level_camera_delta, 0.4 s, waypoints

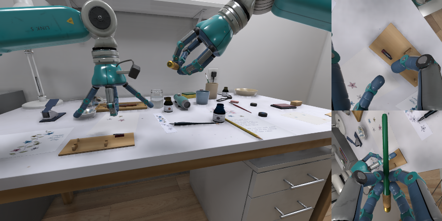R 37 -4 353, -71 68 19, 15 41 -90, 12, tips 0 -13 123, 11 0 123, 0 13 123, -13 0 123. L -135 115 348, 5 100 0, 24 -1 -97, 19, tips 0 18 111, 96 0 108, 0 -14 111, -93 0 112. Base. Head 6 17. Camera 941, 0 29 96, 100 0 0

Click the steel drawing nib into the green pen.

R506502504512489497488t500511494i485500491m500483490r517500491 L500522498501499502496t500496500i500500500m500500500r497500497 B499500500 E500500
